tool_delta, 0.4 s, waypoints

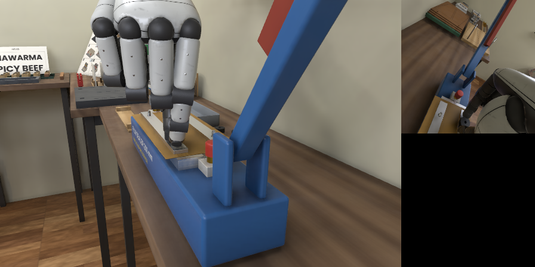R -33 104 357, 1 100 0, 21 0 -98, 5, tips 20 48 177, 22 86 178, 9 64 89, -14 60 80, -31 59 73. Base. Camera 205, 0 31 95, 100 0 0

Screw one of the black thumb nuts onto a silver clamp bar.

R499500500500499500503t500498500i500503500m500500500r500500500l501500500 B500500500
